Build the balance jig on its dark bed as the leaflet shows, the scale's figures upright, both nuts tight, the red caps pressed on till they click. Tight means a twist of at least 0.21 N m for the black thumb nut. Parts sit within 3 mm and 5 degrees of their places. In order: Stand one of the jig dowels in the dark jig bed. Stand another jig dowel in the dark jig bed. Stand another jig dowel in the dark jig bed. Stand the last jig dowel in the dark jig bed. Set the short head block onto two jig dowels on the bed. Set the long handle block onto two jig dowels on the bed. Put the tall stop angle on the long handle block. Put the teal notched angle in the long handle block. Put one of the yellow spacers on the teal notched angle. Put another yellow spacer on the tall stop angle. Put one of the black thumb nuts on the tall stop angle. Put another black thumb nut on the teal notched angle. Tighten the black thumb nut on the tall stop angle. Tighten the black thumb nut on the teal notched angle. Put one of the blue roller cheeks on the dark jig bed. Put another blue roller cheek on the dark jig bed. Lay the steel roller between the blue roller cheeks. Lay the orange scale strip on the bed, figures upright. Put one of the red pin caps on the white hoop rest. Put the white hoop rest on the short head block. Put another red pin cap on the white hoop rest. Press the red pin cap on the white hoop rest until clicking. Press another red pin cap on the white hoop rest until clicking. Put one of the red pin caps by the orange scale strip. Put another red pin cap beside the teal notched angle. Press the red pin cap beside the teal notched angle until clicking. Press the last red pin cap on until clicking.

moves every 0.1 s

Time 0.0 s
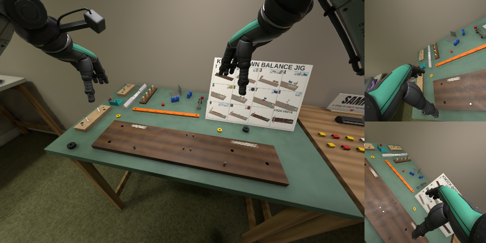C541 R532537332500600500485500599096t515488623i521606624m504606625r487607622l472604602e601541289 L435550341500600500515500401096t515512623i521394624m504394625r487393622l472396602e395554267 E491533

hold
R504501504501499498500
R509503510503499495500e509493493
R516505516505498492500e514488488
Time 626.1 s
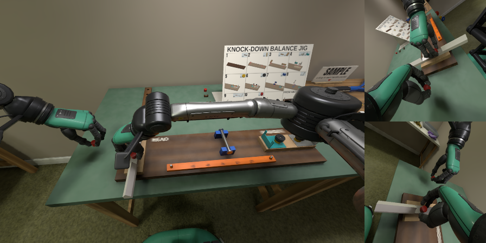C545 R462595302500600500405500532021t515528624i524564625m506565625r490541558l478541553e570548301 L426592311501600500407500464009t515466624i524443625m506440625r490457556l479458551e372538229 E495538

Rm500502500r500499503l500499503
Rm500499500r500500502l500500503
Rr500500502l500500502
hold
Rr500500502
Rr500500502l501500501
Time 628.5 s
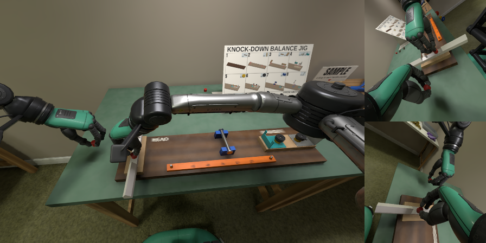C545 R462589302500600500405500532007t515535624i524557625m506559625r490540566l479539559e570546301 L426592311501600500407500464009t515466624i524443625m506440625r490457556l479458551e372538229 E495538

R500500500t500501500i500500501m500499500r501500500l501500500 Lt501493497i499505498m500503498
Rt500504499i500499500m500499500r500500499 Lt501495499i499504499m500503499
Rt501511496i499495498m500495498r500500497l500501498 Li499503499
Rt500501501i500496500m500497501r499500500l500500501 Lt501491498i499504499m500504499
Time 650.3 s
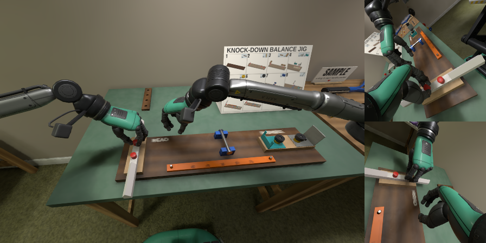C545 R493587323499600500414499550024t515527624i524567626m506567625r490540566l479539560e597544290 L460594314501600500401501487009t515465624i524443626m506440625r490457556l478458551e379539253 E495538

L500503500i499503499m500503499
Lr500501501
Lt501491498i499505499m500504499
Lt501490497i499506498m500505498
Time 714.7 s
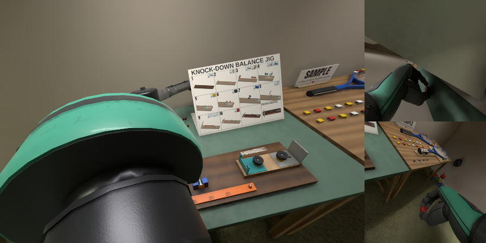C538 R601576230500600500582500557010t515533624i524557626m506559625r490541561l479540555e577540131 L544611423536583542409521536005t515467623i516439625m507456566r491459558l478460553e460557346 E566536

Lt500503500i500497500
hold
Lt501503500
hold
Lt501502500
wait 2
L500501501502500500500
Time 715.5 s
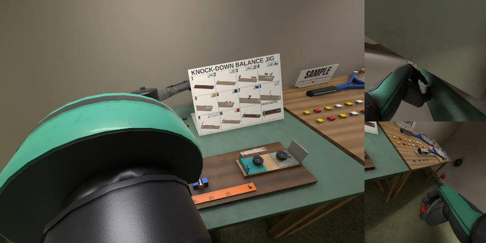C538 R601576230500600500582500557010t515533624i524557626m506559625r490541561l479540555e577540131 L544611423536583542409521536009t515470623i516437625m507456566r491459558l478460554e460557346 E566536

L501501503504500501500
L501501504505500501500
L501501503505500500500
L501501502503500500500
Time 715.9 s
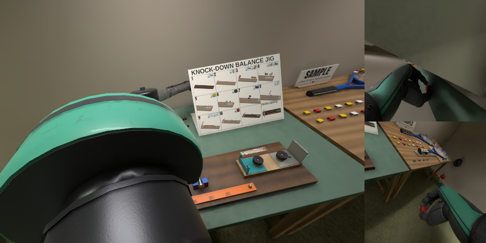C538 R601576230500600500582500557010t515533624i524557626m506559625r490541561l479540555e577540131 L545611424535580548409518537009t515470623i516437625m507456566r491459558l478460554e460557346 E566536

hold
hold
hold
Lt500503501i499499500m500501509r499501508l500501506
Lt501498500i500503499m500501508r499501507l500501505
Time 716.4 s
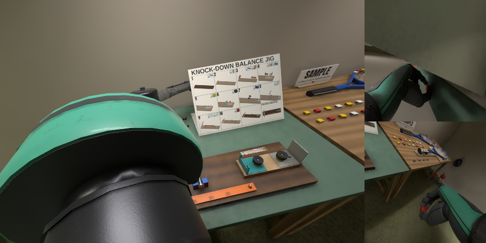C538 R601576230500600500582500557010t515533624i524557626m506559625r490541561l479540555e577540131 L545611424535580548409517537009t515471623i516436625m507456567r491459560l478460555e460557346 E566536

L500501500t501493499i501508498m500500503r499500503l500500502
Lt502489498i502512497m500500497r500500497l501499497
Lt501492498i501508498r500500497l501499497
Lt501491498i501508498m500500497r500500497l501499498
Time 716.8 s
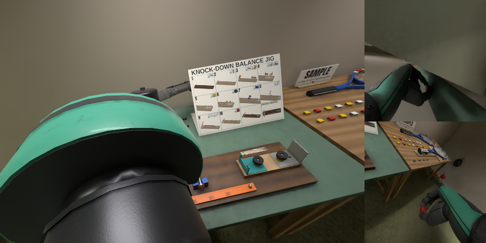C538 R601576230500600500582500557010t515533624i524557626m506559625r490541561l479540555e577540131 L545611424535580548409517537004t515468623i516440624m507457569r490460562l479460556e460557346 E566536

Lt502490497i501509497m500500497r500500497l500499498
Lt502494499i501505499m500500497
Lt502493498i501507498m500500497r500499497l500500498
Lt502494499i501505499m500500497l500499498
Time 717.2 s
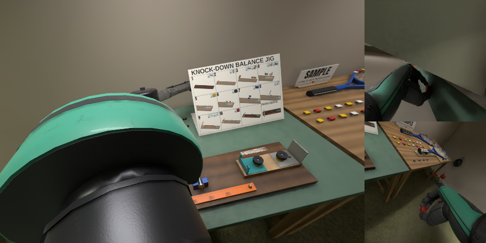C538 R601576230500600500582500557010t515533624i524557626m506559625r490541561l479540555e577540131 L545611424535580548409517537004t515468623i516440624m507456566r490460559l479459554e460557346 E566536

Lt502493498i501507497r500499498
Lt502491498i501509497m500499498r500499498l500499498
Lt502490497i501510496
Lr499499499
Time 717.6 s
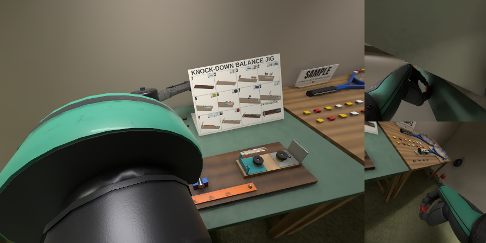C538 R601576230500600500582500557010t515533624i524557626m506559625r490541561l479540555e577540131 L545611424535580548409517537005t515468623i516441624m507455563r490458556l478458551e460557346 E566536

Lt502489497i502511497r499499499
Rt499504499 L500500500
L500498500
L500496500t502491497i501509497r500499500
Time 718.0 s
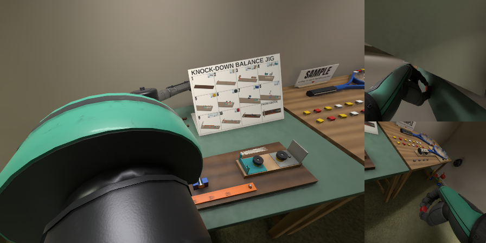C538 R601576230500600500582500557010t514533624i524557626m506559625r490541561l479540555e577540131 L545611424535580548409517537004t515467623i516441625m507455563r490458556l478458551e460557346 E566536

L500493500t501495499i500505499
L498492500499500500500t501497499i500503499r500500501l500500501
L496492499m500500501l500501501
L495493499498499500500r500501501
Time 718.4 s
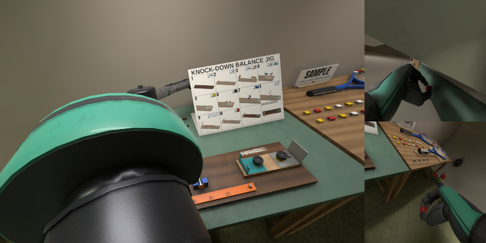C538 R601576230500600500582500557010t514533624i524557626m506560625r490541561l479540555e577540131 L544608424535581547409518537005t515468623i516440625m507455563r490458557l478458552e459556347 E566536

L495494498498500500500t501495500i501505499m500500502r500500501l501501501
L494494497498500499500
L494495497497500499500
Rt501504499 L495495498t500494498i501506498
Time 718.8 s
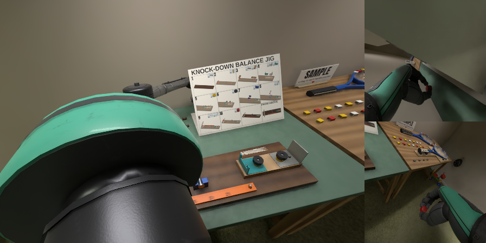C538 R601576230500600500582500557010t514533624i524557626m506560625r490541561l479540555e577540131 L542606423536582545409520536005t516468624i516440625m507456565r490458558l478459552e456553346 E566536

L496495499498500500500
L496496498498500500500
L497497498
L498498499499500500500
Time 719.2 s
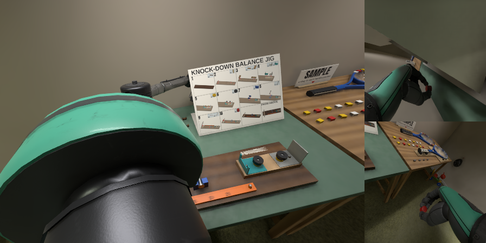C538 R601576230500600500582500557010t514533624i524557626m506560625r490541561l479540555e577540131 L540604422536583543409521536005t515468624i516440625m507455565r490458558l478459552e455551346 E566536

hold
hold
hold
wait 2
Le500495501
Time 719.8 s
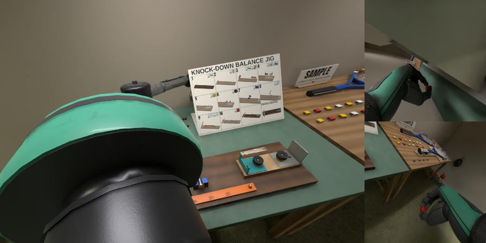C538 R601576230500600500582500557010t514533624i524557626m506559625r490541561l479540555e577540131 L540604422536583542409521536005t515468624i516440625m507455565r490458558l478459552e455551346 E566536

hold
L500498500e500491501
Le501490501
hold
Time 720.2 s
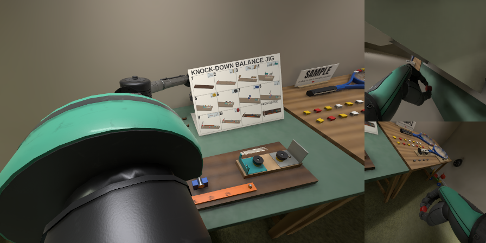C538 R601576230500600500582500557010t514533624i524557626m506560625r490541561l479540555e577540131 L540604422536583543409521536005t515468624i516440625m507455565r490458558l478459552e455548347 E566536

Le501495501
hold
hold
Rt502504499 Le501494501
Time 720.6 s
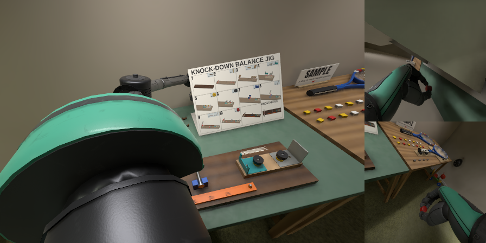C538 R601576230500600500582500557010t514533624i524557626m506560625r490541561l479540555e577539131 L540604422536583543409521535005t515468624i516440625m507455565r490458558l478459552e455546347 E566536

hold
hold
Le501495501
hold
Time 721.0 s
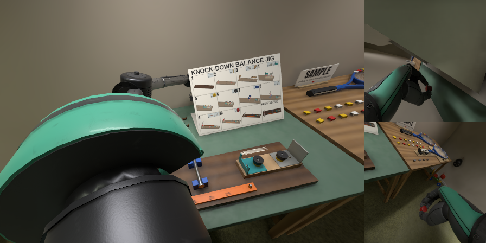C538 R601576230500600500582500557010t516533624i524557626m506559625r490541561l479540555e577540131 L540604422536583543409521536005t515468624i516440625m507455565r490458558l478459552e456544348 E566536

hold
Le501496501
hold
hold
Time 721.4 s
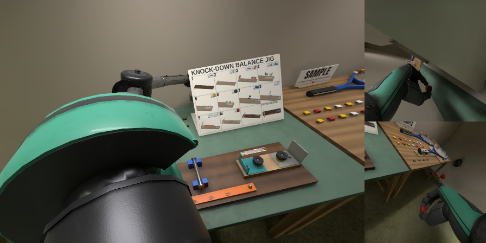C538 R601577230500600500582500557010t516533624i524557626m506559625r490541561l479540555e577540131 L540604422536583543409521536005t515468624i516440625m507455565r490458558l478459552e457543348 E566536

hold
hold
Re502505501 L495495499e492504498
L490490498
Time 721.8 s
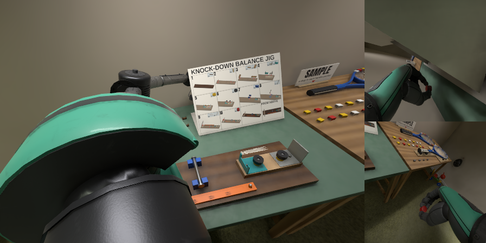C538 R601576230500600500582500557010t516533624i524557626m506559625r490541561l479540555e577539131 L539603422536583542409521535005t515468624i516440625m507455565r490458558l478459552e455543347 E566536

L486485497
L485479497
L480481495
Rt500504499m500499500 L478483494
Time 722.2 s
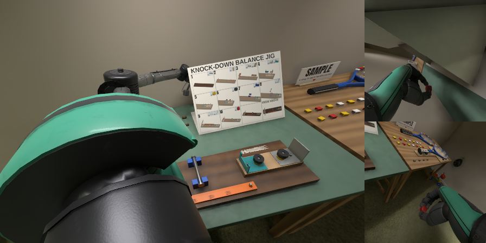C538 R600575230500600500582500557010t516533624i524557626m506559625r490541561l479540555e577539131 L531594420536583543409521535005t515468624i516440625m507455565r490458558l478459552e447540345 E566536

L475489494
L473494495
L471497495
L471499494
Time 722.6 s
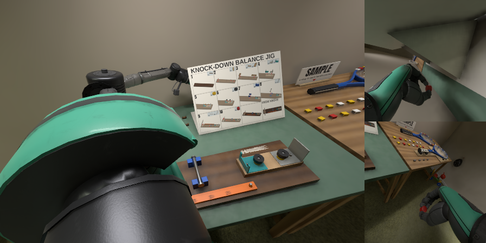C539 R600575230500600500582500557010t515533624i524557626m506560625r490541561l479540555e577539131 L519591417536583543409521535005t515468624i516440625m507455565r490458558l478459552e438538341 E566536

L471499494e481501489
L471499495
L472499495
L472500495
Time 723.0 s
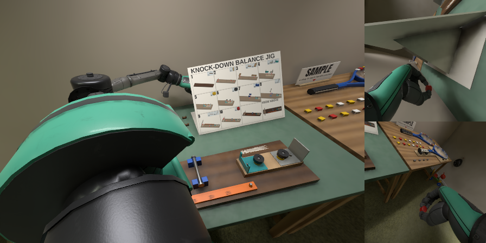C539 R600575230500600500582500557010t515533624i524557626m506560625r490541561l479540555e577539131 L507591415536583543409521535005t515468624i516440625m507455565r490458558l478459552e430538336 E566536

L472500494e484505487
L472500493e483509485
L473500492e483510484
L474499490
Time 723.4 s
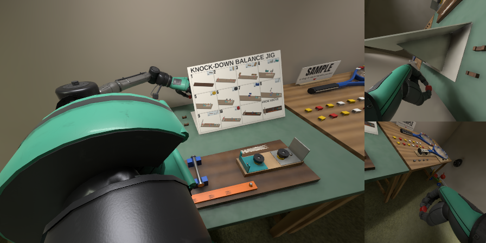C539 R600574230500600500582500557010t515533624i524557626m506560625r490541561l479540555e577539131 L495591412536583543409521535005t515468624i516440625m507455565r490458558l478459552e423541330 E566536

L474500487
L476499485499501501500e484503482
L479496482499502502500e485506482
L482496479498502502500
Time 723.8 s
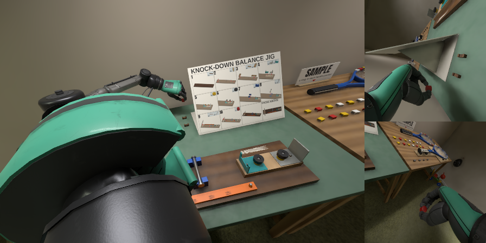C538 R600575230500600500582500557010t515533624i524557626m506560625r490541561l479540555e577539131 L486590405535584541409520537005t515468624i516440625m507455565r490458558l478459552e416542322 E566536

L483497477498502503500
L485495477498502502500t501493498i500508498
L487495476497502503500t501494499i500506499m500500499
L490493475497503503500
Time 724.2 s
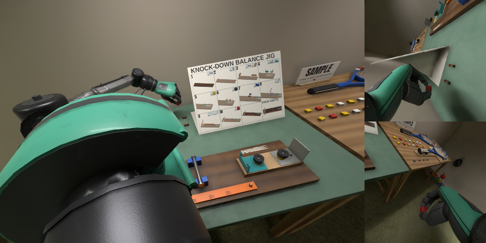C539 R600575230500600500582500557010t515533624i524557626m506560625r490541561l479540555e577539131 L480589396533586539409518538005t515468624i516440625m507456565r490458558l478459552e411541314 E566536

L496492474497503503500
L501491474497503504500i501507498m500500501
L505492473496504504500
L506491473496504504500
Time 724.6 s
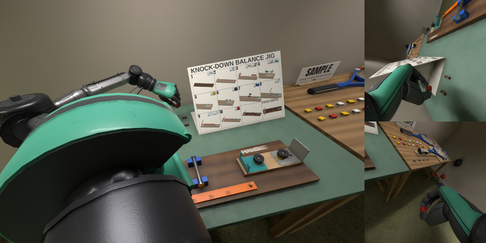C539 R600575230500600500582500557010t515533624i524557626m506560625r490541561l479540555e577539131 L480585383530590532411514542005t515468624i516441625m507456565r490458558l478459552e407537308 E566536

L506491474496503504500i501506498
L506490474496503504500
L507490474497504503500
L509491475497504503500
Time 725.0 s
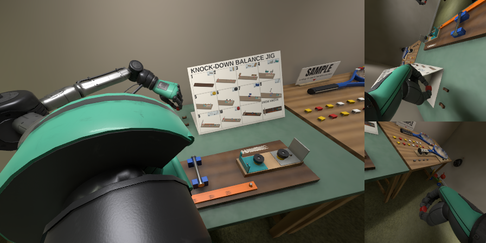C539 R600575230500600500582500557010t515533624i524557626m506560625r490541561l479540555e577539131 L483581372526593527412511546005t515468624i516441625m507456565r490458558l478459552e406533304 E566536

L512494476497504503500
L516495478498505502500e501492500
L520496480498506501500
L522497481498506500500
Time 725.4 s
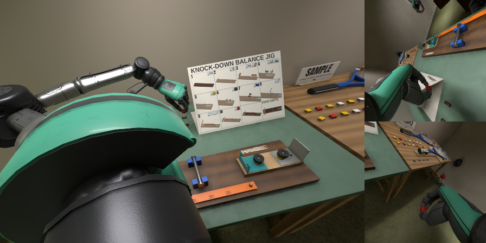C538 R600575230500600500582500557010t515533624i524557626m506560625r490541561l479540555e577539131 L490579362525594522415510552005t515468624i516441625m507456565r490458558l478459552e406530304 E566536

L522498482499505500500
L522498482499505500500
L522497482499506500500
L522497482499506500500
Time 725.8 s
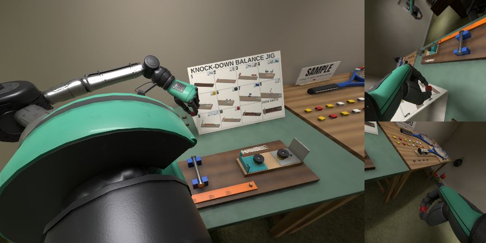C539 R600575230500600500582500557010t515533624i524557626m506560625r490541561l479540555e577539131 L500578354526595519420510559005t515468624i516441625m507456565r490458558l478459552e407530307 E566536

L522497483499505500500
L522497483499505500500
L523497482499505500500
L523497482499505500500
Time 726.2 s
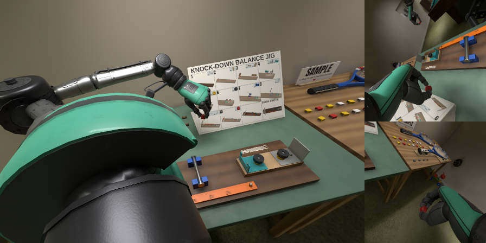C539 R600575230500600500582500557010t515533624i524557626m506560625r490541561l479540555e577539131 L509577347527595516424511564004t515468624i516441625m507456565r490458558l478459552e410529312 E566536

L522497482499506500500
L522498482500506499500
L522498482500506499500
Rt499503499 L522497483500505499500
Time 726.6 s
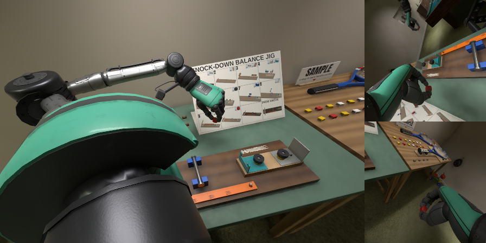C539 R600575230500600500582500557010t515533624i524557626m506560625r490541561l479540555e577539131 L518576340528595514429511570004t515468624i516441625m507456565r490458558l478459552e414529318 E566536

L523498484500506498500
L524499484500506497500
L524500485501507496500
L524500485502507495500
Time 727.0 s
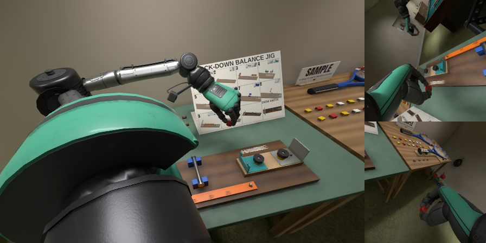C539 R600575230500600500582500557010t514533624i524557626m506560626r490541561l479540555e577539131 L529576333534593511437513577004t515468624i516441625m507456565r490458558l478459552e419531325 E566536

L524500485502507495500
L524500485501507495500t500494498
L524500485501507495500
Rt501504499m500498499 L524501485502506495500
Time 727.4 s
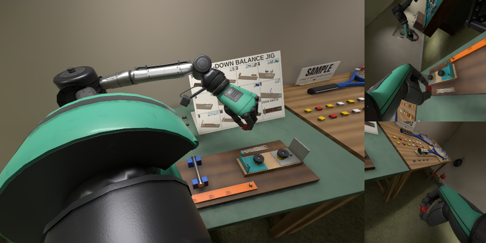C539 R600575230500600500582500557010t514533624i524557626m506560626r490541561l479540555e577539131 L540576326541591509447516583004t515468624i516441625m507456565r490458558l478459552e426533332 E566536

L523501485502506495500
L523500485501507495500
L524500485501507495500
Rr500500499 L524500485502507495500
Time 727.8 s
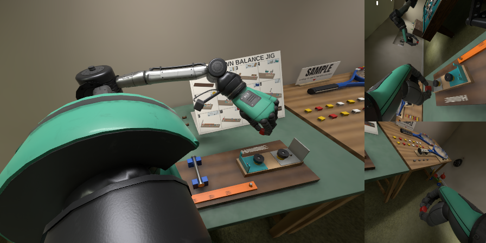C539 R600575230500600500582500557010t514533624i524557626m506559625r490541561l479540555e577539131 L550576320548588507456517588004t515468624i516441625m507456565r490458558l478459552e435535339 E566536

L524500485502507494500
Rt501505499l500500499 L524499485502507494500
L524499485501507495500
L523499486501506495500
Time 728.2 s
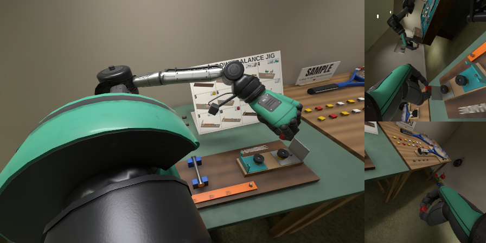C539 R600575230500600500582500557010t515533624i524557626m506559625r490541560l479540554e577539131 L561576314555584503467518593004t515468624i516441625m507456565r490458558l478459552e445538344 E566536

L521500487501506496500
L519500489502505496500
Rt501504499 L515500491501504497500
Rl500500501 L510500494501503497500
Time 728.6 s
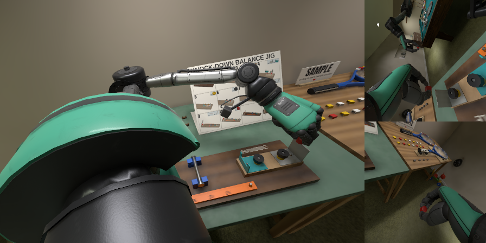C539 R600575230500600500582500557010t515533624i524557626m506559625r490541560l479540554e577539131 L568576310559581501474517595004t515468624i516441625m507456565r490458558l478459552e454540347 E566536

L505500496
hold
hold
hold
L494500498500501500500t500496499
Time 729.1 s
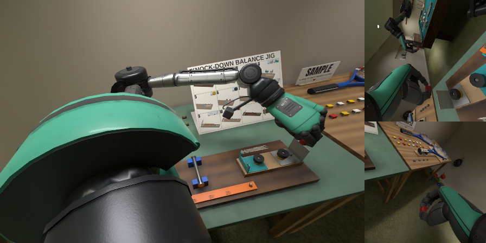C539 R600575230500600500582500557010t515533624i524557626m506559625r490541560l478540555e577539131 L569576309560580501475517595004t515468624i516441625m507456565r490458558l478459552e456540348 E566536

L489501495500503500500r500500501l500500501
L484501493500505500500i501505499m499500501r500501501
L480502492500506500500i501504499m499500502r500501502
L478502492500506500500t500496500l501501501
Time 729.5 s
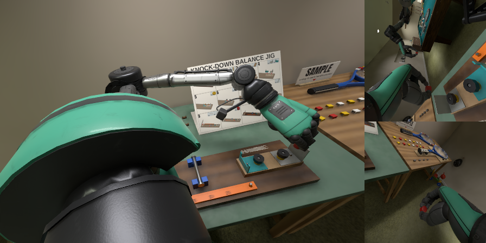C539 R600575230500600500582500557010t515533624i524557626m506559625r490541560l478540555e577539131 L564577306560580498480517597005t515468624i516441625m506456566r490458559l478459553e451539346 E566536

L478503491500506500500
L478503490500506500500r500500501
L478503489500506500500t500496499m500501501l500500501
L477503490500507500500
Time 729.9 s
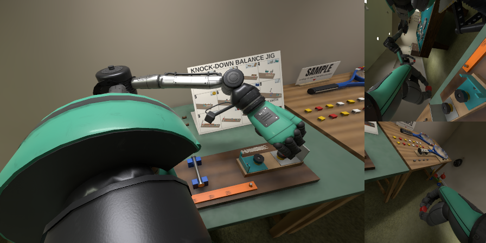C539 R600575230500600500582500557010t515533624i524557626m506559625r490541560l478540555e577539131 L554578301560580493490517598005t514468625i516441625m506456567r490459560l479460554e444537343 E566536

L477503491500507500500
L477503491500506500500
L478504490500506500500
L478507491500506500500
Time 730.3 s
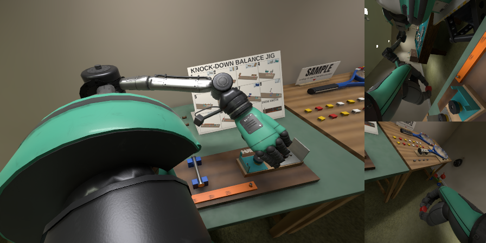C539 R600575230500600500582500557010t515533624i524557626m506559625r490541560l478540555e577539131 L544579297560579487499517599004t514468625i516441625m506457568r490459560l478460555e437535340 E566536

L479511493500506500500
L481515494500506501500
L484518496500505501500
L487520497500504500500t502496499
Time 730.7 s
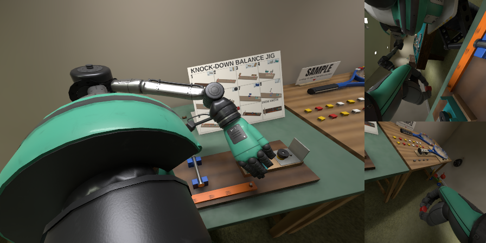C539 R600575230500600500582500557010t515533624i524557626m506559625r490541560l478540555e577539131 L536586294558580483507517598004t514468625i516441625m506457568r490459560l478460555e432533337 E566536

L490521497500503500500
L494521498
L498519500
L500515500
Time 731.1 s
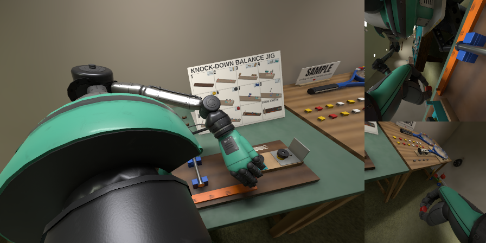C539 R600575230500600500582500557010t515533624i524557626m506559625r490541560l478540555e577539131 L533593294558579481509517598004t516468625i516441625m506457568r490459560l478460555e433533337 E566536

L500511500
hold
hold
L500500500
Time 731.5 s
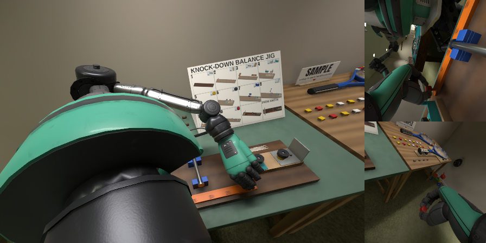C539 R600575230500600500582500557010t515533624i524557626m506559625r490541560l478540555e577539131 L533597294558579481509517598004t516468625i516441625m506457568r490459560l478460555e434534338 E566536

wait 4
L500499501
hold
hold
hold
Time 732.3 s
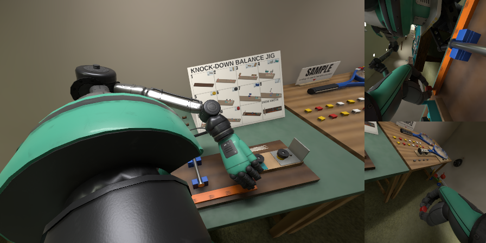C539 R600575230500600500582500557010t515533624i524557626m506559625r490541560l478540555e577539131 L533597294558580481509517598004t516468625i516441625m506457568r490459560l478460555e434534338 E566536

R498500508500496500500
R496501516500492500500
R494502524500489500500
R492503529500487500500
